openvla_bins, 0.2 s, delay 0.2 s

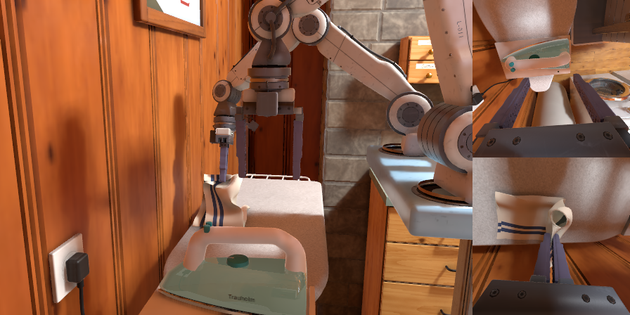R -37 58 1174, -4 100 -5, -14 -5 -99, 3. L 56 23 702, 2 98 21, 98 2 -18, 80. Camera 1319, 0 -98 -21

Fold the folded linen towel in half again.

129 145 143 135 128 127 5 128 128 128 128 128 128 255
